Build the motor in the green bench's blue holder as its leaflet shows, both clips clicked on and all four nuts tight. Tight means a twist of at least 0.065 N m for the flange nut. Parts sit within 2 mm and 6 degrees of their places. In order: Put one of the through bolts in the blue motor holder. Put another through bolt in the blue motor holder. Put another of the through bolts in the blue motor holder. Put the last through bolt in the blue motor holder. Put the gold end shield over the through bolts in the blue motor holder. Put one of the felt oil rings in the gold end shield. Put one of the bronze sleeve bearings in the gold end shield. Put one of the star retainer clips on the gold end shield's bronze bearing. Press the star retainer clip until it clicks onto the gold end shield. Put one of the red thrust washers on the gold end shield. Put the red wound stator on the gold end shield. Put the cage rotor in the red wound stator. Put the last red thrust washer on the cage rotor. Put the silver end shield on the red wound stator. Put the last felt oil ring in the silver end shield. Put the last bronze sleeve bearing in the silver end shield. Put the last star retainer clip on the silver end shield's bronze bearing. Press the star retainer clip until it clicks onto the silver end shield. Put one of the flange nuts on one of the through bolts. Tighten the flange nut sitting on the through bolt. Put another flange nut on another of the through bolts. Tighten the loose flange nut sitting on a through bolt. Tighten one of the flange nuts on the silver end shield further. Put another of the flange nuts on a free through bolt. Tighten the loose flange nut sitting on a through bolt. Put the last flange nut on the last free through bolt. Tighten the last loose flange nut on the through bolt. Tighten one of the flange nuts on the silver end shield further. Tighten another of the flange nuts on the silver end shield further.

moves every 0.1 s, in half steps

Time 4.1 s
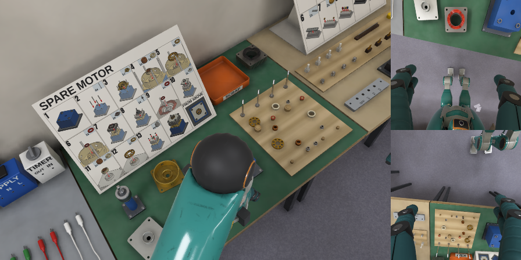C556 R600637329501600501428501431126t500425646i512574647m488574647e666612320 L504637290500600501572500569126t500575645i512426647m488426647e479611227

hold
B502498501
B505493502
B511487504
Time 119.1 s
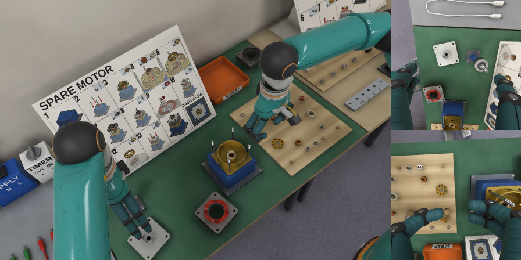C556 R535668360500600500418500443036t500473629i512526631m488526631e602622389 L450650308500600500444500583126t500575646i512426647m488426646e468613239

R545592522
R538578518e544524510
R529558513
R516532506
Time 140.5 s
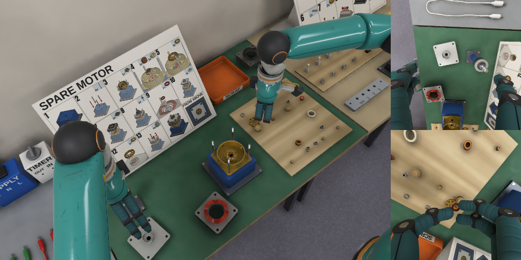C556 R534673377500600500465500406004t500488630i512512632m488507630e606625391 L450650308500600500444500583126t500575646i512426647m488426646e468613239

R449428443500532500500
R447436442500532500500
R444446437500532500500
R438466428500532500500e427474464
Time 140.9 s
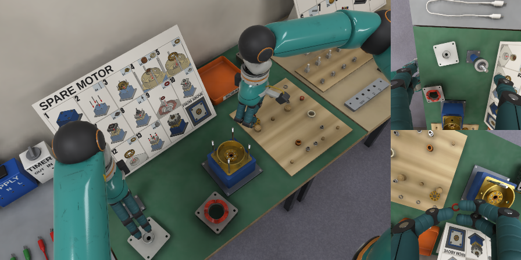C556 R522659364500600500443500418004t500488630i512512632m488507630e591619385 L450650308500600500444500583126t500575646i512426647m488426646e468613239

R435488426500532500500e424478459
R438516431500530500500
R449540443500524500500
R471554466499514501500
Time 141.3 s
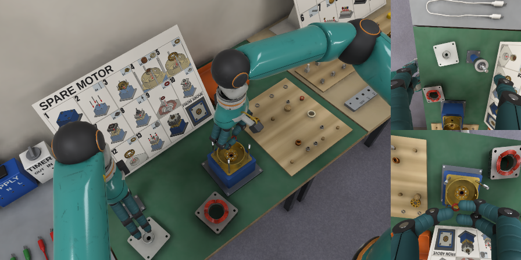C556 R510661349501600500427501432004t500488630i512512632m488507630e577618377 L450650308500600500444500583126t500575646i512426647m488426646e468613239

R491554489
R500534500
R501512501
hold
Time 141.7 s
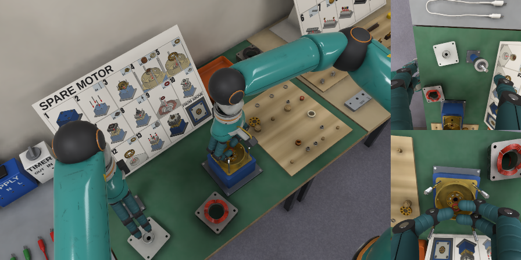C556 R508668348500600500425500433004t500488630i512512632m488507630e576622378 L450650308500600500444500583126t500575646i512426647m488426646e468613239

hold
R501502501
R503508500
R501514499
R500518500
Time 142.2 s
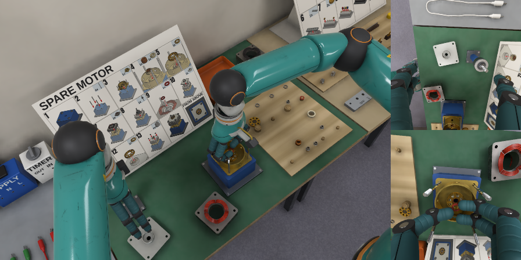C556 R509670348500600500425500433004t500488630i512512632m488507630e576623378 L450650308500600500444500583126t500575646i512426647m488426646e468613239

R500516500
R500512500
R500506500
hold
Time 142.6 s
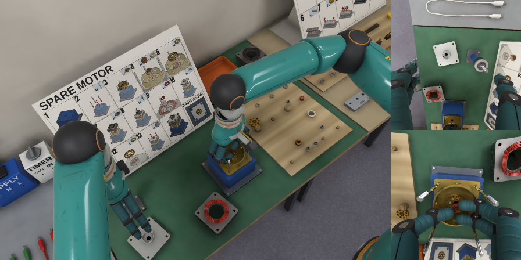C556 R509673348500600500425500433004t500488630i512512632m488507630e576624378 L450650308500600500444500583126t500575646i512426647m488426646e468613239

hold
Rt500501500i500498499
Rt500499500i500499500
Rt500498500i500502500m500502500
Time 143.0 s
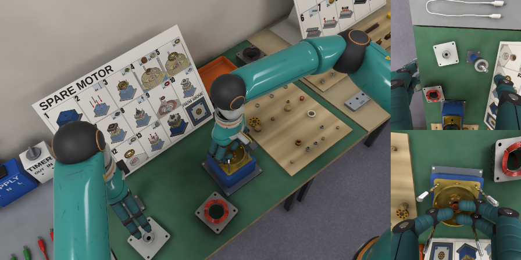C556 R509673348500600500425500433005t500487630i512512632m488507630e576624378 L450650308500600500444500583126t500575646i512426647m488426646e468613239

Rt500497500i500503500m500503500
Rt500497500i500504500m500506501
hold
Ri500501500m500504501
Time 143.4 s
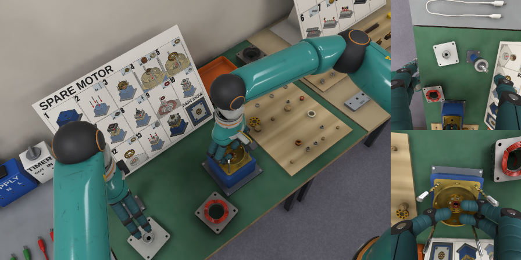C556 R509673348500600500425500433012t500484630i512515632m488513630e576624378 L450650308500600500444500583126t500575646i512426647m488426646e468613239

Ri500500499
R500494500t500494500i500505499m500507500
R500482500
R500466500t500496500
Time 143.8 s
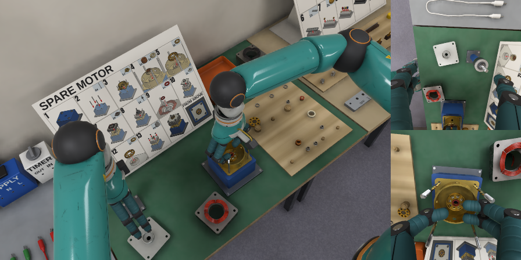C556 R509670348500600500425500433022t500479630i512519631m488519631e576623378 L450650308500600500444500583126t500575646i512426647m488426646e468613239

R500454500
R500460500e498476493
R500480500e503484497
hold
